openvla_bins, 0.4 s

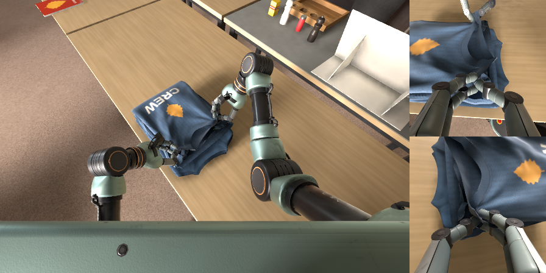R 54 -77 726, -41 52 75, -61 -76 20, 0, tips 0 -5 142, 12 9 146, -12 9 145. L -104 50 650, 51 -4 86, 63 70 -34, 0, tips 0 4 142, 12 -9 145, -12 -6 144. Base. Head 0 60. Camera 1481, 0 -50 -87

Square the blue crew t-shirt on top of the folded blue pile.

135 134 125 137 124 130 0 128 128 128 128 128 128 128 128 128 132 135 124 134 133 124 0 128 128 128 128 128 128 128 128 128 128 128 128 128 128
